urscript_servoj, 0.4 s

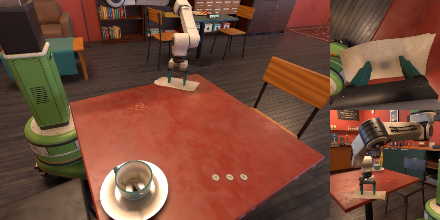R joints -15 89 120 113 -77 -62 27, 615 -211 754, 0 0 -100, 80 -61 0, 78. Torso joints 360. Camera 197 -1070 1249, 31 75 -59, 93 -36 3
servoj([-0.2688, 1.5613, 2.1025, 1.9658, -1.3383, -1.0839, 0.4645])
rq_move(42)
set_torso([0.360])

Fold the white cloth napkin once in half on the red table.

servoj([-0.2607, 1.5576, 2.0997, 1.9550, -1.3409, -1.0861, 0.4651])
